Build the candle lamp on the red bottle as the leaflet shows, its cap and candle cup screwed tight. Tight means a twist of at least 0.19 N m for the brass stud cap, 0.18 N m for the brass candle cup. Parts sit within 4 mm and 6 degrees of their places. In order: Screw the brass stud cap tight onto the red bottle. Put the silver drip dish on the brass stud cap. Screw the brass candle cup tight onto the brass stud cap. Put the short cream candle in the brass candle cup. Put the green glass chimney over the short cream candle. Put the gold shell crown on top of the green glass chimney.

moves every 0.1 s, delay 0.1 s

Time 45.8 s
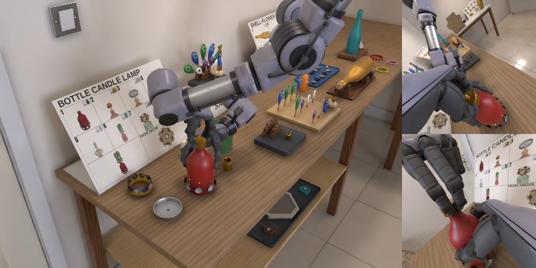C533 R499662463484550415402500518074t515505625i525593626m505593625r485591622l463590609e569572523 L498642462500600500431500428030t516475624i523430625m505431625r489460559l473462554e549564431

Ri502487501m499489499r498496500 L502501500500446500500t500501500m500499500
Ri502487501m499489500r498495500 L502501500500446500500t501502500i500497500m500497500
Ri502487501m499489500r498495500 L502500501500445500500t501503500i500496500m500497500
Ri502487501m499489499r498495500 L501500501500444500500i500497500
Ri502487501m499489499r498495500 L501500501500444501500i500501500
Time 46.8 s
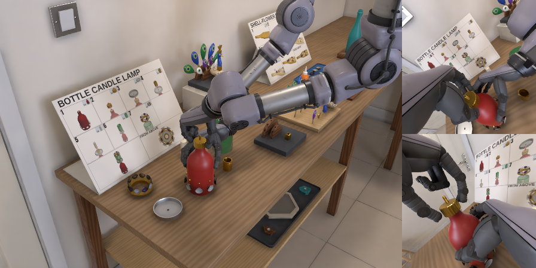C533 R499662463484550415402499518074t515505625i525593626m505593625r485590622l463590609e569572523 L499642462501600501576500434041t515481624i523426625m505425625r489460564l473463558e591573433

Ri502487501m499489499r498495501 Lt500498500m500501500
Ri502487501m499489500r498495501 Lt500495500i500504500m500505500
Ri502487501m499489500r498495500 L501499501t500491500i499507500m500508500
Ri502487501m499489499r498496500 L501499501500502500500t500490500i499510500m500510500
Ri502487501m499489499r498496500 L500500501500506500500t500502500i499510500
Ri502487501m499489499r498495500 L500500500500513500500t501490497i500501499m500504498r500500499l500500499
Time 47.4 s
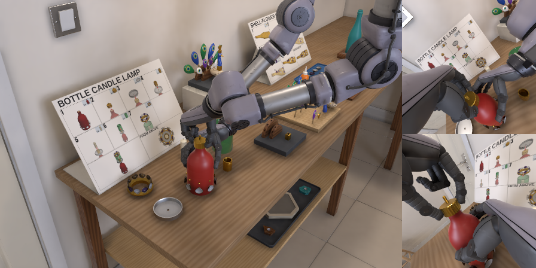C533 R499662463484550415402499518074t515505625i525593626m505593625r485591622l463590609e569572523 L499642463500600500575500434030t515476625i522431625m505431626r489460566l473463559e591573433

Ri502487501m499489499r498495500 L501500499500519500500t502477493i500504498m500507496r500500497l500500498
Ri502487501m499489499r498495500 L501501499500521500500t503468489i499508497m500511495l500500497
Ri502487501m499489500r498495500 L499500500500522500500t502479494i499507498m500510496r500500497
Ri502487501m499489500r498495500 L499500500500522500500i499508498m500511496r500500497l500500498
Ri502487501m499489500r498495500 L500500500500521500500t501477492i499510497m500512495l500500498
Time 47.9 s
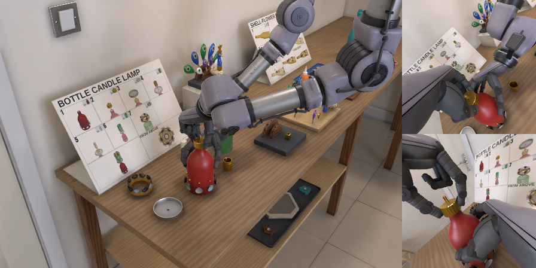C533 R499662463484550415402499518074t515505625i525593626m505593625r485590622l463590609e569572523 L499642462500600500549500413028t516474624i522431625m505431625r489460563l473463557e584574430

Ri502487501m499489499r498495500 L500500500500521500500t500473491i499512497m500513495r500500497l500500498
Ri502487501m499489499r498495500 L500500501500522499500t499472490m500513495l500500498
Ri502487501m499489499r498495500 L500500500500522499500r500499497l500499498
Ri502487501m499489500r498495501 L500500500500520500500l500499498
R500500500500500500500i502487501m499489500r498495501 L500500500500493500500
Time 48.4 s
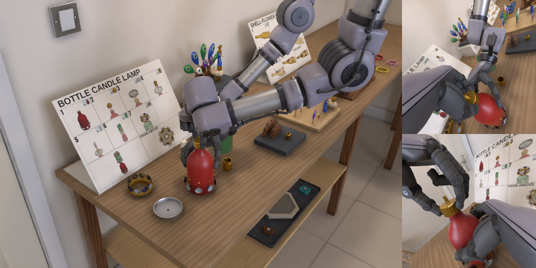C533 R499662463484550415402499519074t515505625i525593626m505593625r485590622l463590609e569572523 L499642462500600500511500401027t518474624i522431625m505432625r488459558l473462553e573573428

Ri502487501m499489500r498495500 Lt497473490i499513496m500513495r500499498l500499499
Ri502487501m499489499r498496500
Ri502486501m499488499r498496500 L498500500
Ri502487501m499488499r498495500 Li499512497r500499500l500499499
Ri502487501m499489499r498495500 L500500500500502500500
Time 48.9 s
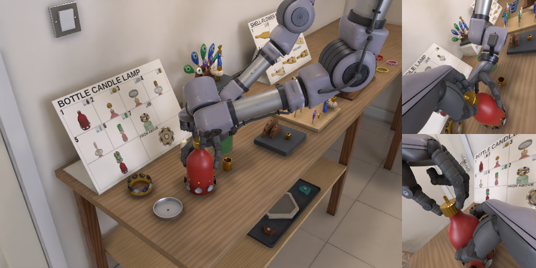C533 R499662463483551415402499519074t515505625i525593626m505593625r485591622l463590609e569572523 L499642462500600500517500402027t516474624i522432625m505431625r488458556l473461552e575573428

Ri502487501m499489499r498495500 L499500500500505500500
Ri502487501m499489499r498495500 L499500500500508500500
Ri502486501m499488500r498495500 L500500500500510500500
Ri502486501m499489500r498495500 L500500500500510500500
Ri502486501m499489500r498495500 L500500500500510500500t497473490
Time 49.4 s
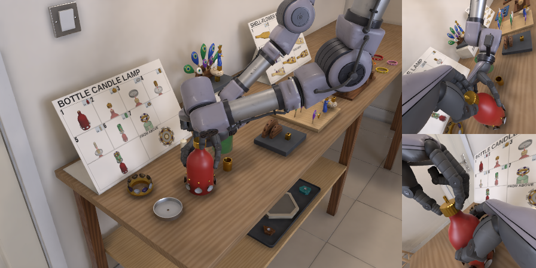C533 R499662463483551415402499519074t516505625i525593626m505593625r485590622l463590609e569572523 L499642462500600500508500400027t517473624i522431625m505431625r488457556l472460551e572572428

Ri502486501m499489499r498495500 L500500501500509500500
Ri502486501m499488499r498495500 L500500501500506500500
Ri502486501m499489499r498495500 L500500500500504500500
Ri502486500m499489499r498495500 L501500500499504500500
Ri502486501m499489500r498495501 L500500500499504500500t495474490
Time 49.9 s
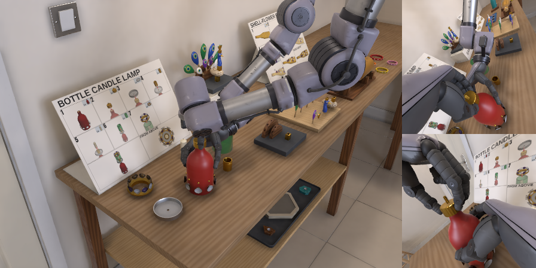C533 R499662463483551415402499519074t516505625i525593626m505593625r485590622l463590609e569572523 L499642462499600500496500400027t518473624i522431625m505431625r488457556l472460551e569572428

R500500500500500500500i502487501m499489499r498495501 L500500500500500500500
R500500500i502487501m499489499r498495500
Ri502486501m499489499r498496500
Ri502486501m499488500r498496500
Ri502486501m499488500r498495500
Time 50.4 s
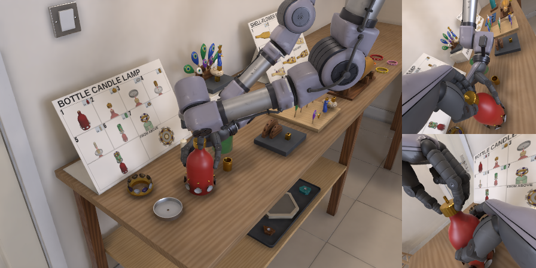C533 R499662463482551416402499520074t516505625i525593626m505593625r485590622l463590609e570572522 L499642462499600500496500400027t516473624i522431625m505431625r488457556l472460551e569572428

Rt501523499i501489501m499491500r499496500 Lt497479493i500510497m500512496
Rt500509500i501496501m500496500r499499500 L500500500500499500500t498492498i500504499m500505499
R500500501t500499500i500501500m500500499r500501500 L500500500500498500500t500501500i500499500m500499500
Rm500501500l500501500
R501499502i500501500r500501500 L500499500500500500500i500499500m500499500
R502495510t500499500i500501500m500501500r500501500l500502499 L500495500t499500500i500499500
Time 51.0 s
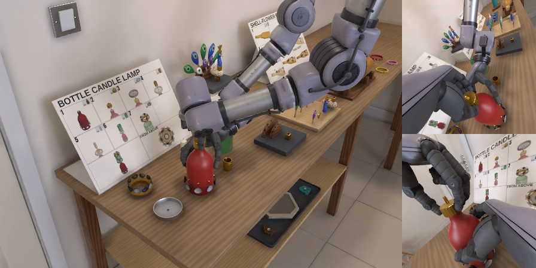C533 R499662463482551415402499520078t515503625i525595626m505595625r485592622l463590609e570572522 L499642462499600500498500400031t517476624i523430625m505429625r488457556l472460551e570572428

R504490519t500498500i500502500m500502500r500503500l499503499 L500491500t499502500i500497500m500498500
R506484530t500493500i500504500m500506500r499507500l499507497 L500485501t499507500i501493500m500494499r500501502l500501502
R507479536t500489499i501506499m500509500r499509500 L499479500500499500500t499504500i500497500m500497500r500502504l500501504
R507479535t500488498i501507498m500508500r499508500l498507497 L496481496500496500500t500505500i500496500m500496500r500502506l500501504
R504479531m500505500r499507500 L491485490500491500500t500506500i500495500m500495500r500501506l500501505
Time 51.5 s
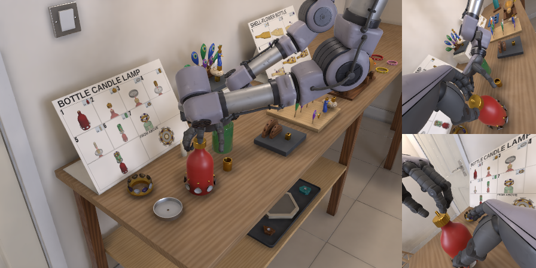C533 R502654477483551415402499519094t515493624i525601626m505603625r484600622l462594607e586573525 L498634462499600500499500400042t515481624i523424625m505424625r488459559l473461554e571572428

R490476514500498500500l499507497 L486491484500487499500t500508500i501491500m500492500r500501505l500501504
R475472498500494500500t500499500l499505498 L482494480500484499500t500510500i501490500m500490500l500501503
R463466488499491500500i500501500r500501500 L479496478500483500500t500511500i501489500m500489500r500500502
R459464486499489500500 L480498478500482501500t500511500i501489500m500489500l500500501
R459463487500488500500 L480499478500482501500t500511500i501490500m500489500r500500501
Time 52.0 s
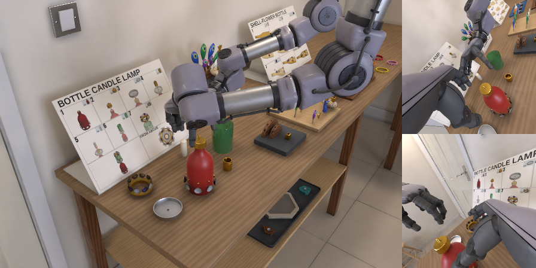C533 R492639480492550414400500509096t515487623i526606624m505606625r484606622l460602603e590572525 L490631452500600500526500403070t515495624i524410625m505411625r489460565l473463559e570572422

R458462487500487500500 L480499478500482500500t500511500i501490500m500490500
R458462487500487500500 L480499478500482500500t500511499i501490499m500490500
R459462487500488500500 L481499479500483500500i501495499m500494500
R459462487500488500500 L483499481499487500500i500499500
R458463487500487500500t500501501i500499501m500499500r500498500l500499501 L485499484499491501500t500501500
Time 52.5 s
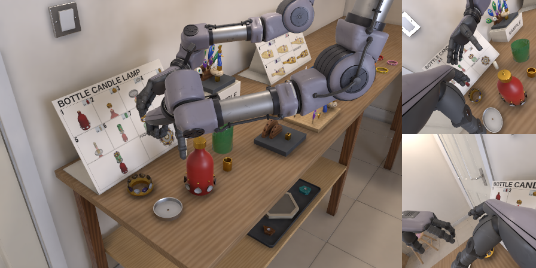C533 R470619473512550414401500486096t515488623i526606624m505606625r484607622l460602603e569572522 L479630441500600501555500417096t515510623i526396624m505396625r489460566l473462559e568571414

R458463487500487500500t500504501i500495501m500495500r500495500l501497502 L491500490500495501500
R461464488500488500500t500505501i499495501
R467468490500492500500t500507501i499494501m500495500r500496500l501497501
R474475492500496500500m500495500r500496500l501497502
R486487495500498500500t500506501m500499500r500496500l501497501
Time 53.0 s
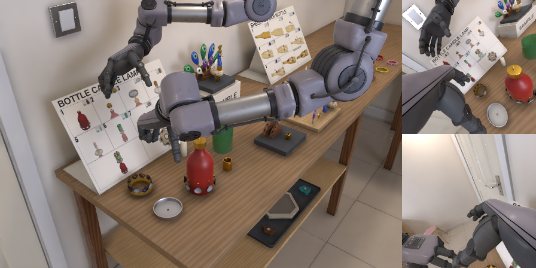C533 R450600467529550418406500467089t515495624i525598626m505600625r484601622l461598605e541564521 L476630437499600500561501420096t515511623i526396625m505396625r489460566l473462559e566570412

R495495498t499500500i500501500m500499500r500500499
R500500500t500499500i500500499m500499500r500499500l500498501
Rl500500501
Ri500499500
R500503500 L500503500
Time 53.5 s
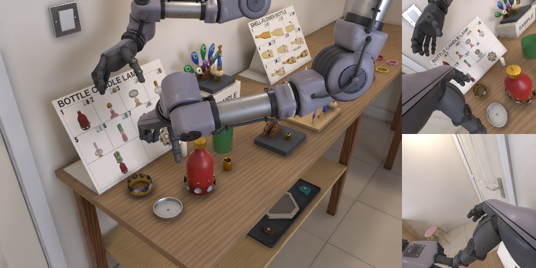C533 R448598466530550419406500466087t515496625i525597625m505598625r485598622l462596606e536561521 L476630437500600500560500420096t515511623i526396625m505396625r489460566l473462559e566570412

R500509500e500509500 L500508500e499508500
R500515500e501517500 L500514500e499516500
R500520501e501521500 L500520500e499521500
R500524500e499520501 L500525500e499521501
R500526500e499520501 L500526500e499521501
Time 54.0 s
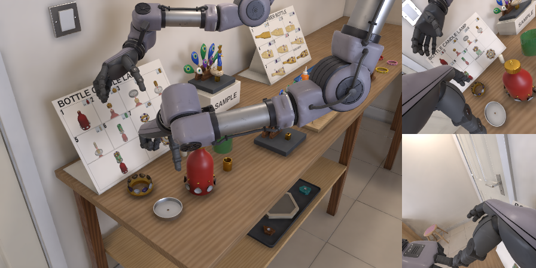C533 R448605466530550419406500466087t515496625i525597626m505598625r485597622l462594607e536567521 L476638437500600500560500420096t515511623i526396625m505396625r489460566l473462559e566576412

R500523500e500520500 L500522500e499520500
R500521500e500520500 L500520500e499520500
R500519500e500520500 L500519500e500520500
R500519500e500520500 L500519500e500520500
R500520500e500520500 L500520500e500520500
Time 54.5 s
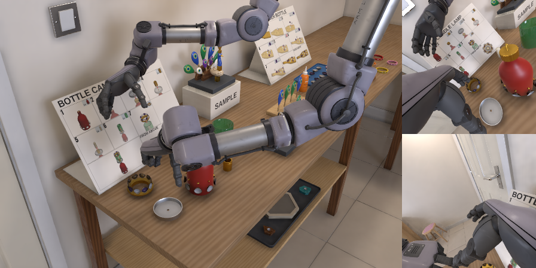C533 R448618466530550419406500466087t515496625i525597626m505598625r485597622l462594607e536578521 L476649437500600500560500420096t515511623i526396625m505396625r489460566l473462559e566587412

R500520500e500521500 L500521500e499521500
R500519500e500521500 L500519500e500521500
R500520500e500521500 L500520500e500521500
R500521500e500521500 L500521500e500521500
R500520500e500521500 L500520500e500521500
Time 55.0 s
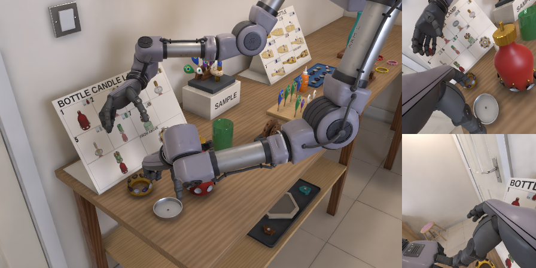C533 R448629466530550419406500466087t515496625i525597626m505598625r485597622l462594607e536589521 L476661437500600500560500420096t515511623i526396625m505396625r489460566l473462559e566598412

R500520500e500521500 L500520500e500521500
R500518500e501521500 L500518500e500521500
R500513500e502520499 L500513500e501519499
R500506500e501511499 L500506500e500511500
hold
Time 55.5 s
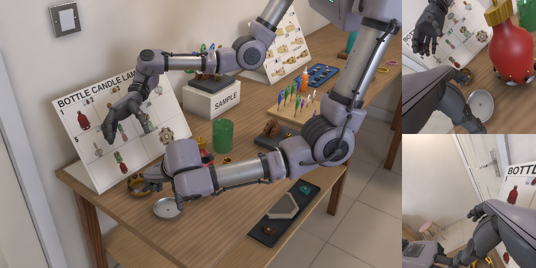C533 R448638466530550419406500466087t515496625i525597626m505598625r485597622l462594607e536600521 L476670437499600500560501420096t515511623i526396625m505396625r489460566l473462559e566609412

L500500500
hold
hold
L500512501500500499500
L499524502t500495501i500504501m500502500
L499527502t500492501i499507501m500505500
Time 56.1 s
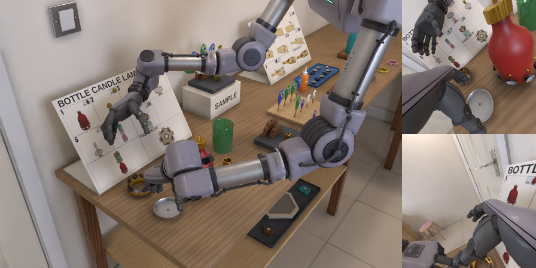C533 R448638466530550419406500466087t515496625i525597626m505598625r485597622l462594607e536601521 L476671437500600500560500420096t515511623i526396625m505396625r489460566l473462559e566610412

L500523501t500489501i499509500m500508500
L501515500499500500500t500489500i499510500m500510500
Lt500495500i499509500m500511500
Lt500502500i500499500m500505500
Lt500496500i500499500m500500501
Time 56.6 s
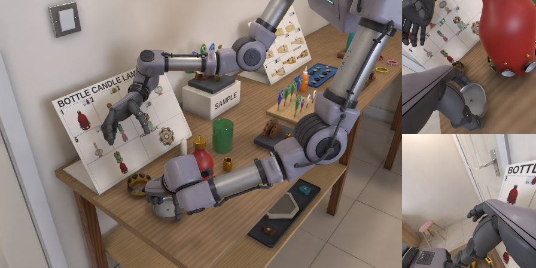C533 R448638466530550419406500466087t515496625i525597626m505598625r485597622l462594607e536601521 L476681438501600500560499420077t515499624i525408626m505407625r489460566l473462559e563609414

Lt500487500i500502500m500501500r500500498l500500499
Lt500482500i500507500m500504500r500500497l500500497
Lt500484500i499508500m500507499r500500497
Li499509500m500509499r500500497l500500498
L500498500t502484500r500500497l500500498
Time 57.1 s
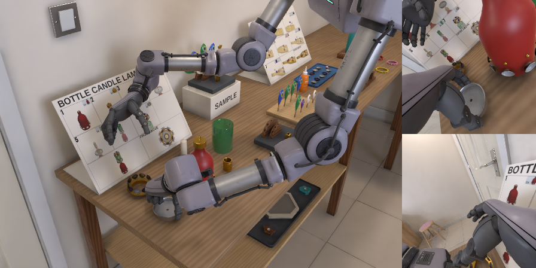C533 R448638466530550419406500466087t515496625i525597626m505598625r485597622l462594607e536601521 L476681438501600500560499420075t514497624i525408625m505406625r489460563l473462557e563609414

L499486500500502500500r500500497l500500498
L499471499500504500500m500508500r500500497l500500498
L499457499500508500500
L500450500500511500500t501484500r500499498l500499498
L500445501501512500500
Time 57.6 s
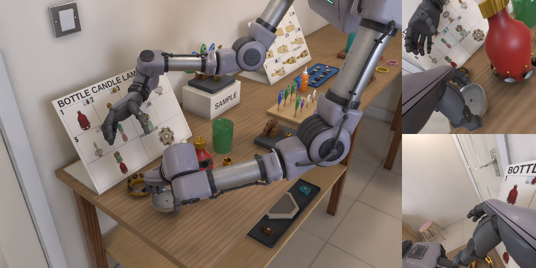C533 R448638466530550419406500466087t515496625i525597626m505598625r485597622l462594607e536601521 L476670438500600499555499417075t515497624i525408625m505407625r489460559l473462554e564609412

L502446503501512499500
L508450509500513499500r500499498l500499498
L516453518500513500500
L524462527501512499500
L530468533501513499500
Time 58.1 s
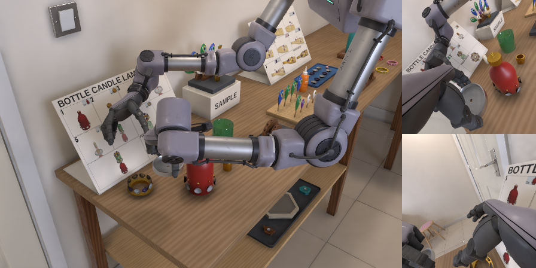C533 R448638466530550419406500466087t515496625i525597626m505598625r485597622l462594607e536601521 L479642442499600499535500406075t515497624i525408625m505407625r488458556l472461551e562609411

L532475536500513499500
L532480537501512499500
L527490530501508499500
L519499521501505499500
L510502512
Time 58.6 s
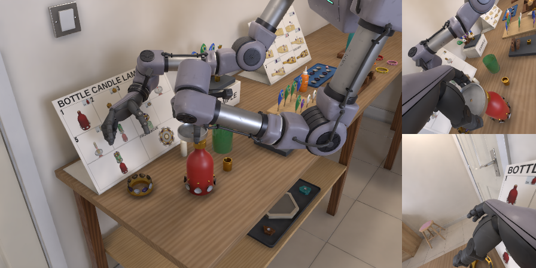C533 R448638467530550419406500466087t515496625i525597626m505598625r485597622l462594607e536601521 L495630459499600500515500401075t515497624i525408625m505407625r488458556l472461551e568611426

hold
hold
hold
hold
L502502500
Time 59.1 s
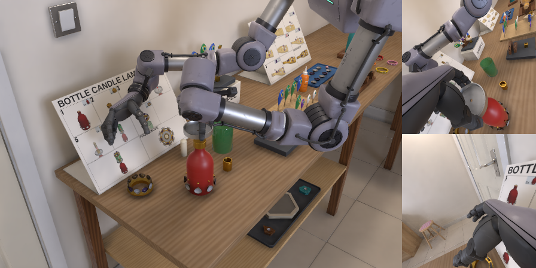C533 R448638466530550419406500466087t515496625i525597626m505598625r485597622l462594607e536601521 L498631462500600500513500401075t515497624i525408625m505407625r488458556l472461551e570612430

L503503500499500500500
L503505500
L501505500
L500505499
L500505499
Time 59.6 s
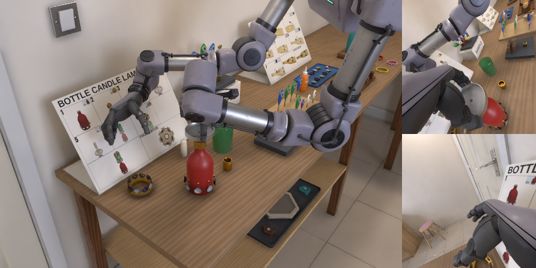C533 R448638466530550419406500466087t515496625i525597626m505598625r485597622l462594607e536601521 L499633462500600500513500401075t515497624i525408625m505407625r488458556l472461551e571612430

L500505500
L500505501
L500504500
L500504500
L500505500
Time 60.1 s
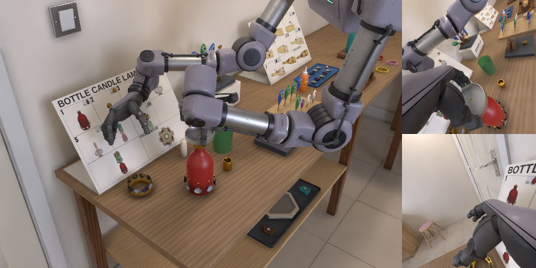C533 R448638466530550419406500466087t515496625i525597626m505598625r485597622l462594607e536601521 L499635462500600500513500401075t515497624i525408625m505407625r488458556l472461551e572612430

L500505500
L500505500
L500505500
hold
L500500500
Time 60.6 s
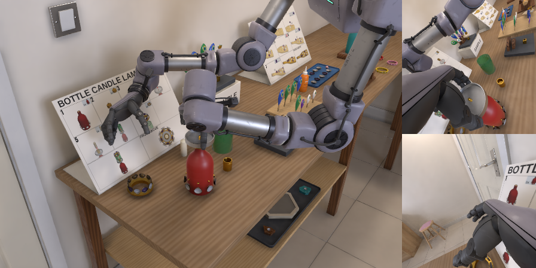C533 R448638466530550419406500466087t515496625i525597626m505598625r485597622l462594607e536601521 L499638462500600500513500401075t515497624i525409625m505407625r488458556l472461551e573612430

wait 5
L500500500500498500500t500485500i500507501m500507500r500499500l500499500
L500500500500497500500t500494500i500503500m500503500
Lt500501500i500501500m500501500r500501500l500501500
L500500500500499500500i500499500m500499500r500501500l500501500
hold
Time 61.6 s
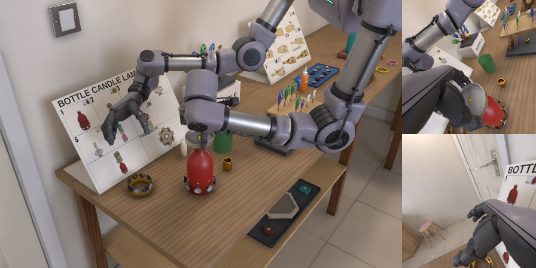C533 R448638466530550419406500466087t515496625i525597626m505598625r485597622l462594607e536601521 L499638462500600500516500401076t515498624i525408625m505406625r488458556l472460551e574612430

L500498500t501500500i500499500m500499500
L500493500t500501500i500498500m500498500
L500487500t500506500i501494500m500495500r500500502l500500501
L500484500t500509500i501492500m500492500r500501505l500501504
L500484500t500509499i500495501m500491500r500501506l500501504
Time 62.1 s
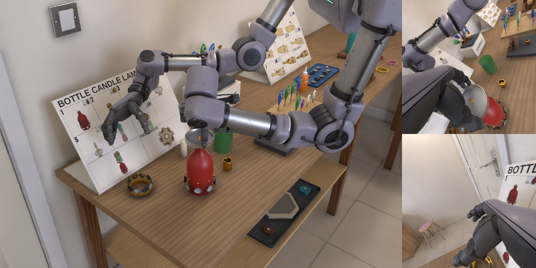C533 R448638466530550419406500466087t515496625i525597626m505598625r485597622l462594607e536601521 L499635462500600500516500401083t515501624i525404625m505403625r488458556l472461551e573612430

L499490500m500495500r500501506l500501505
Li500498500r500501505l500501505
Lt500501500m500501500
Lr500500502
Ll500500501 B499499501
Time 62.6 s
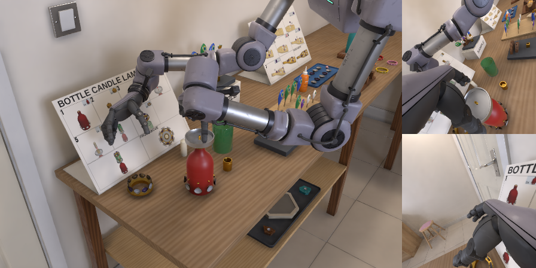C533 R448638466530550419406500466087t515496625i525597626m505598625r485597622l462594607e536601521 L499631462500600500516500401096t515511623i526397625m505395625r489460565l473463559e571612430

B495495505
B488486512
B479475521
B471466529
B465459535
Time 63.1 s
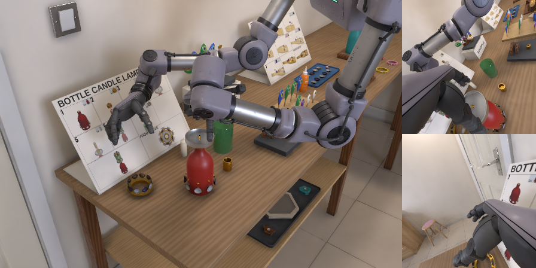C533 R453638467533550420407500462086t515496625i525597626m505598625r485597622l462594607e539601525 L504630464500600500520500402096t515511623i526397625m505396625r489460566l473463560e578612435

B461454538
B460452540
B461453540
B463456538
L500500500 B468462533
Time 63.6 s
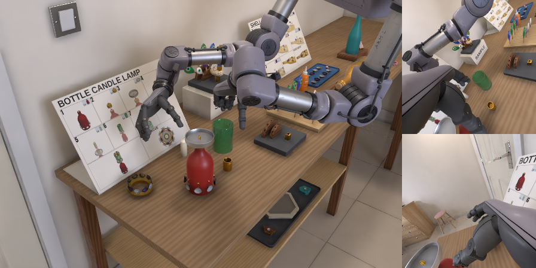C533 R474638474544550425414500449086t515496625i525597626m505598625r485597622l462594607e551601543 L525631479500600500533500406096t515511624i526397625m505396625r489460566l473463560e602612460

B475470526
B482479518
B491489509
hold
hold
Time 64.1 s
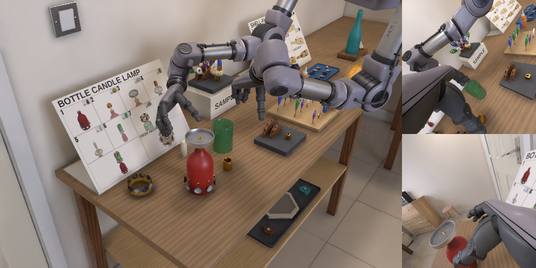C533 R486638480550550429418500442086t515496625i525597626m505598625r485597622l462594607e557601555 L537631489500600500541500409096t515511624i526397625m505396625r489460566l473463560e615612477

hold
hold
hold
hold
L499502499t500497501
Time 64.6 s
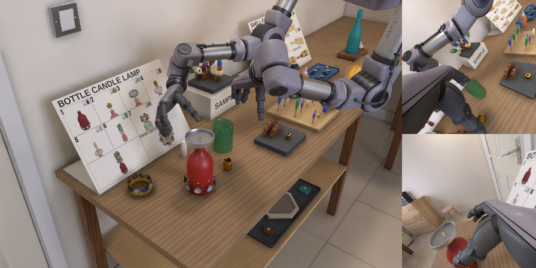C533 R486638479550550429418500442086t515496625i525597626m505598625r485597622l462594607e557601555 L536631488500600500541500409096t515511624i526397625m505396625r489460566l473463560e614612476

L493512499500497500500t500494501i500503500m500504500
L486524497500493500500t500491501i499506500m500507500
L480534496500489500500t500490500i499508500m500510500
L476542494500486500500t500490500i499507499m500510500
L476545494500485501500t500490500i499507499m500510500
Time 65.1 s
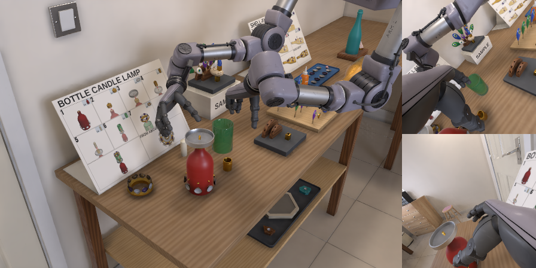C533 R486638479550550429418500442086t515496625i525597626m505598625r485597622l462594607e557601555 L531640487501600500550500413082t515501625i525405626m505403625r489460566l473463560e614612476

L478545495499485501500t500490500i499508500m500510500
L484540496499488501500t500490500i499509500m500511500
L491530498500493502500t500497500i499510500m500505500
L496517499500496502500t500498500i500504500m500505500
Lt500498500i500504500
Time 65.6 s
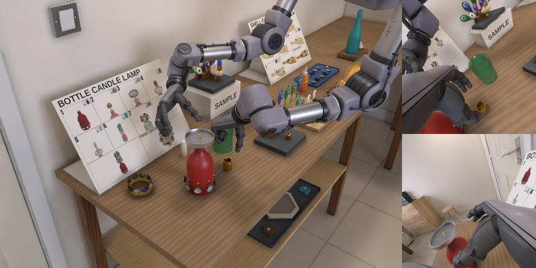C533 R486638479550550429418500442086t515496625i525597626m505598625r485597622l462594607e557601555 L521661485501600500568500426053t515487625i524418626m505419625r489460566l473463560e613612476

Lm500503500
Lt500498500i500503500
Li500501500
hold
L500505500
L500514499
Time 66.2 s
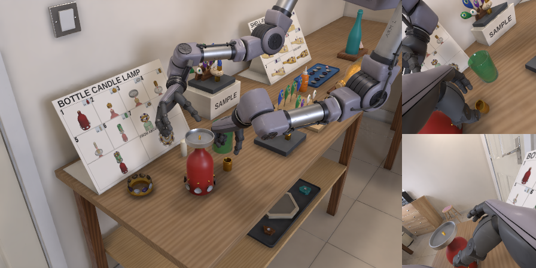C533 R486638479550550429418500442086t515496625i525597626m505598625r485597622l462594607e557601555 L521663485500600500569500428047t515485625i523423626m505422625r489460566l473463560e613612476

L501521499
L501524500499500499500
L500523500t500496500i500504500m500504500
L500520500t500493500i499508500m500507500
L501515500t500490500i499510500m500510500
